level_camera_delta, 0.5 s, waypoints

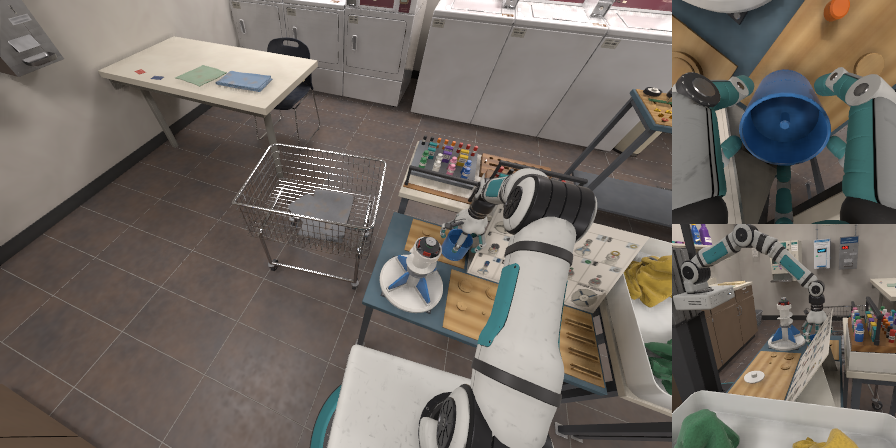R 471 830 577, 0 100 -1, 57 0 82, 102, tips 0 -59 146, 56 -18 146, 34 48 146, -35 48 146, -56 -18 147. Base. Camera 1645, 0 79 62, 100 0 0

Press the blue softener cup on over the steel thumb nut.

R500500500500500500485t500507500i493502500m496494500r504495500l507502500 B500500501
